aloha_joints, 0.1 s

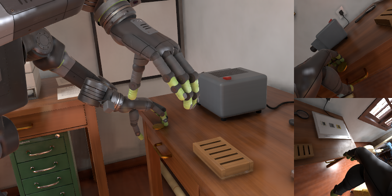R joints 108 11 -79 82 -118 90 -113, 594 20 221, 0 0 -100, 100 0 0, 96, tips 15 -12 123, 21 106 124, 4 106 125, -13 107 122, -28 104 102. L joints 20 47 -37 139 -15 -112 82, 404 320 0, 24 24 -94, -66 -67 -34, 73, tips 15 -3 125, 21 -91 125, 4 -91 125, -12 -92 122, -27 -93 108. Torso joints 180. Camera 812 -413 378, -47 83 -31, 88 47 -10
[0.348, 0.828, -0.638, 2.420, -0.256, -1.951, 1.430, 0.76, 0.015, -0.003, 0.125, 0.021, -0.091, 0.125, 0.004, -0.091, 0.125, -0.012, -0.092, 0.122, -0.027, -0.093, 0.108, 1.893, 0.200, -1.384, 1.425, -2.056, 1.575, -1.964, 1.00, 0.015, -0.012, 0.123, 0.021, 0.106, 0.124, 0.004, 0.106, 0.125, -0.013, 0.107, 0.122, -0.028, 0.104, 0.102, 0.180]

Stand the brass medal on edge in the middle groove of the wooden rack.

[0.346, 0.827, -0.639, 2.424, -0.256, -1.953, 1.431, 0.75, 0.015, -0.003, 0.125, 0.021, -0.089, 0.125, 0.004, -0.090, 0.125, -0.013, -0.092, 0.122, -0.027, -0.092, 0.108, 1.893, 0.200, -1.384, 1.425, -2.056, 1.575, -1.964, 1.00, 0.015, -0.012, 0.123, 0.021, 0.106, 0.124, 0.004, 0.106, 0.125, -0.013, 0.107, 0.122, -0.028, 0.104, 0.102, 0.180]
